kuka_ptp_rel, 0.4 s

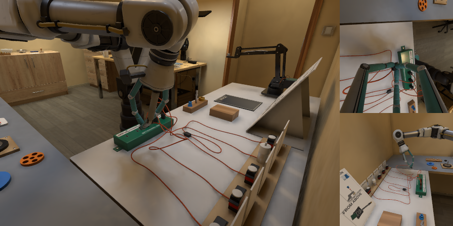R joints 112 60 -107 85 -69 107 66, 468 -330 121, -41 5 -91, -70 63 35, 6, tips 0 -13 198, 2 1 197, -11 7 199. Torso joints 255. Camera 822 -641 358, -58 71 -40, 77 64 1

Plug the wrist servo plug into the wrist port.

PTP_REL {A1 1.97, A2 6.74, A3 4.31, A4 9.78, A5 0.21, A6 -2.61, A7 -9.00}
GRIP(5.4)
SET_thumb({thumb_x -1.0, thumb_y 1.5, thumb_z -1.1})
SET_index({index_x 1.7, index_y 1.8, index_z 1.1})
SET_middle({middle_x 0.5, middle_y -1.5, middle_z -1.0})
